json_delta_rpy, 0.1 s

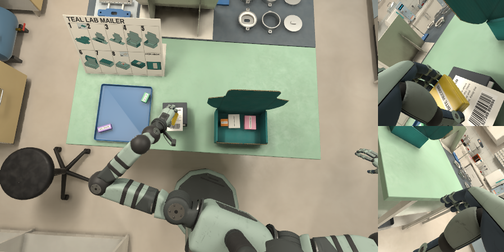R 514 -503 994, 10 14 -98, 57 80 17, 81, tips 12 -10 103, 18 88 105, 3 90 106, -11 90 102. L 400 370 994, 12 -8 -99, -99 3 -13, 55, tips 13 -6 104, 17 -74 105, 3 -74 105, -11 -74 102. Base. Camera 224 238 1964, 17 5 -98, 35 -94 1

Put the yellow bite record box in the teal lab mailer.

{"left": {"position": {"x": 8.5, "y": -26.5, "z": 0.9}, "rotation": {"roll": -0.1, "pitch": -1.1, "yaw": -3.9}, "grip": 0.50}}
